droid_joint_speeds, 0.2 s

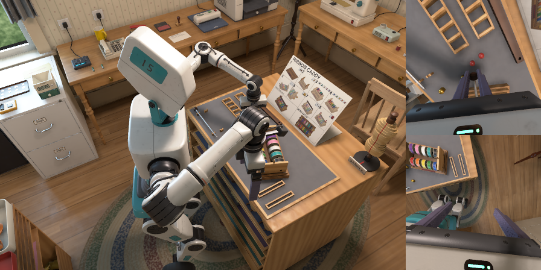R joints -4 137 38 99 -37 105 -146, 326 -295 416, 0 0 -100, 0 -100 0, 128. L joints 104 49 -114 97 98 -76 134, 481 268 69, 0 -1 -100, 100 -2 0, 22. Torso joints 347. Base. Camera 174 -797 1212, 3 66 -75, 99 -11 -6

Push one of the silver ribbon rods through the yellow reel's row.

[0.00, 0.00, 0.00, 0.02, 0.00, -0.01, 0.01, 0.00, -0.04, -0.30, 0.05, 0.05, 0.01, 0.04, 0.35, 1.00, 0.005, 0.000, 0.000, 0.00]
